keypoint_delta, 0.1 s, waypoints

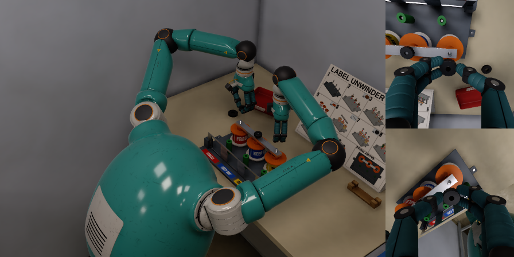R 269 1071 1292, 0 100 0, -3 0 -100, 19, tips 0 -17 144, 12 19 146, -12 19 146. L 160 1071 1459, -1 100 1, -57 -1 82, 20, tips 0 18 145, 12 -18 146, -12 -19 146. Base. Camera 2104, -1 63 78, 100 2 0

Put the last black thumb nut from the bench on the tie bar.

R500530500497500486503500514t500524488i500480492m500480492 L500520501506500484494500512t500481492i500515494m500515494 B500500500
